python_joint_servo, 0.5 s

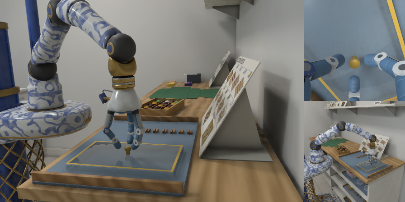R joints 41 49 5 71 -5 60 -65, 520 -351 60, 0 0 -100, 87 50 0, 34, tips 0 -25 147, 22 12 147, -22 12 147. Torso joints 505. Base. Camera 729 -1019 307, -20 96 -19, 98 19 -4
arm.servo_j([0.707, 0.856, 0.094, 1.231, -0.079, 1.054, -1.129])
arm.gripper.move(0.034)
arm.move_thumb(0.000, -0.025, 0.147)
arm.move_index(0.022, 0.012, 0.147)
arm.move_middle(-0.022, 0.012, 0.147)
torso.move(0.505)
base.move(0.000, 0.000, 0.000)

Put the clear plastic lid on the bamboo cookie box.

arm.servo_j([0.707, 0.880, 0.092, 1.237, -0.081, 1.023, -1.128])
